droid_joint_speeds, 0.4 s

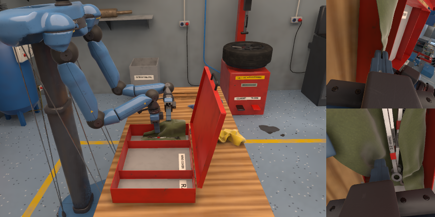R joints -27 6 101 -2 -103 26, 448 -40 57, 8 0 -100, 0 -100 0, 0. L joints -2 13 83 55 -92 6, 515 16 98, 0 -82 -57, 0 -57 82, 2. Torso joints 762. Base. Camera 547 -1281 834, -4 89 -45, 100 3 -4

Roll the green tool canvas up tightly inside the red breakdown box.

[-0.01, -0.07, -0.03, -0.08, 0.28, 0.00, 1.00, 0.00, 0.00, 0.00, 0.00, 0.00, 0.00, 0.98, 0.000, 0.000, 0.000, 0.000]
